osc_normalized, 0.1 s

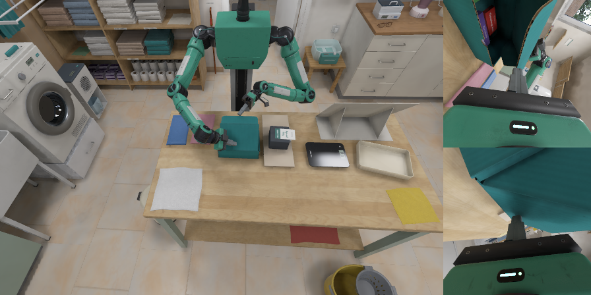R 702 -30 1000, -20 74 -64, -95 0 31, 0. L 526 -1 1060, 77 -57 -28, 34 0 94, 0. Base. Camera 1433 -1 1988, -58 -8 -81, -7 100 -5

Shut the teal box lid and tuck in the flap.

[-0.003, 0.005, -0.005, 0.000, 0.000, 0.000, 1.00, -0.004, 0.001, 0.019, 0.000, 0.000, 0.000, 0.99, 0.000, 0.000, 0.000]
